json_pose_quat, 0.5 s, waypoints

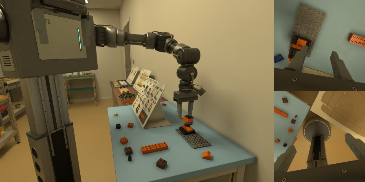R 363 -132 487, 0 0 -100, 0 -100 0, 110. L 559 330 146, 0 0 -100, -61 -80 0, 52. Camera 739 -378 439, -53 81 -23, 84 54 -3
{"right": {"position": [0.363, -0.132, 0.487], "rotation": [0.000, 1.000, 0.000, 0.000], "gripper": 0.110}, "left": {"position": [0.559, 0.330, 0.146], "rotation": [0.002, -0.947, 0.320, 0.002], "gripper": 0.052}}

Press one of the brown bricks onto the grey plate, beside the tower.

{"left": {"position": [0.539, 0.131, 0.110], "rotation": [0.001, -0.997, 0.080, 0.002]}}
